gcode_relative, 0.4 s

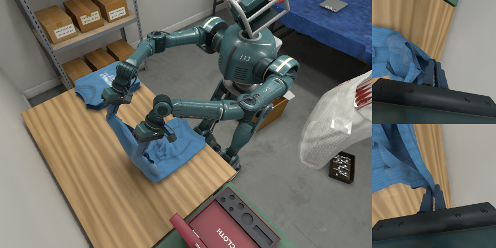R 716 -128 1118, 57 1 -82, 82 -1 57, 6. L 717 94 1114, 56 -1 -83, 83 1 56, 4. Base. Camera 880 540 1871, -40 -46 -80, -76 65 0

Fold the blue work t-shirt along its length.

T1 G91 G1 X-15.8 Y-0.6 Z-6.2 A0.3 B1.1 C0.0 S6.7
T2 G91 G1 X-16.0 Y-0.6 Z-5.0 A0.3 B1.1 C0.5 S6.3
